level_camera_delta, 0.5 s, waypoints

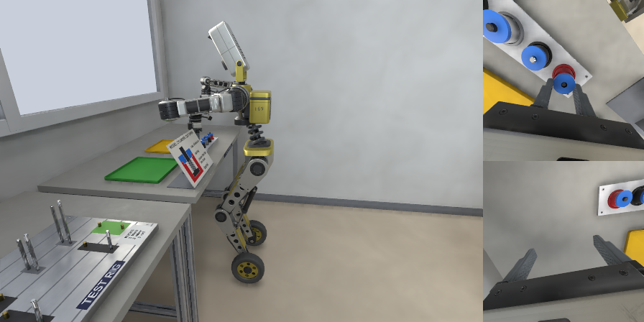R -246 277 1811, 0 100 0, -5 0 -100, 110. L -252 384 1367, 0 100 0, 34 0 -94, 39. Base. Camera 449, 0 34 94, 100 0 0

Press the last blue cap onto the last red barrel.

R499500500 L500506500500500500490 B499500500
